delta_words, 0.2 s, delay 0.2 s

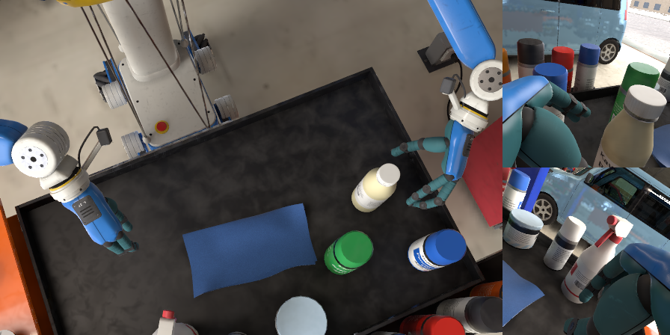R -209 952 146, 29 95 -14, 40 -25 -88, 13, tips 15 27 125, 15 67 125, 6 43 74. L 298 965 260, -74 64 -20, -26 0 97, 85, tips 15 4 124, 21 -94 128, 4 -97 125. Base. Camera 2013, 1 96 28, 100 -1 0

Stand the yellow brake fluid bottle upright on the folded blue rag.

R right 0 close 1t500500500i500500500m500500500 L left 38 down 15 near 9 tipaway 0 close 1t500500500i501496498m500500500
